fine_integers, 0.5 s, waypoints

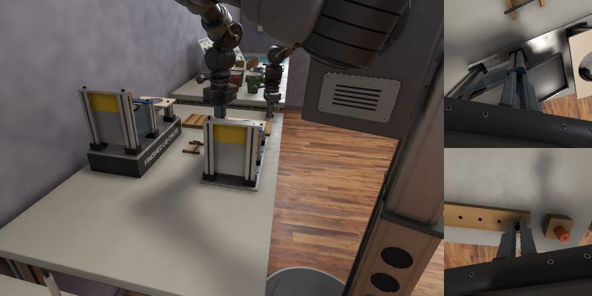R 452 -504 835, 0 -1 -100, 62 -79 1, 9. L 458 -45 959, 0 0 -100, -29 -96 0, 9. Base. Camera 14 666 1301, 46 -75 -47, -85 -53 1
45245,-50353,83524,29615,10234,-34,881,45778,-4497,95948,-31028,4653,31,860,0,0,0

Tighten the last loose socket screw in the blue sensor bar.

45234,-50343,83505,29771,10129,0,0,45870,-4496,95910,-22879,21448,35,0,3,-1,-1
